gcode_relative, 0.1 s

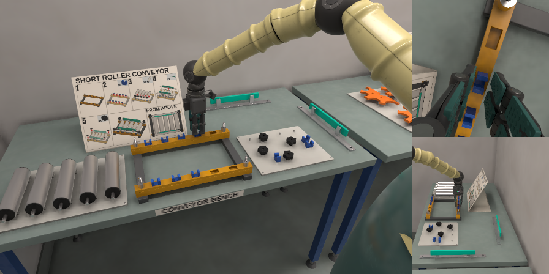R 906 -39 77, 1 0 -100, -98 19 -1, 24. Base. Camera 67 340 659, 74 -37 -56, -45 -89 -2

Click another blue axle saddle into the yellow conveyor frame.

G91 G1 X-16.9 Y-14.5 Z7.6 A-0.2 B0.1 C4.6 S22.4
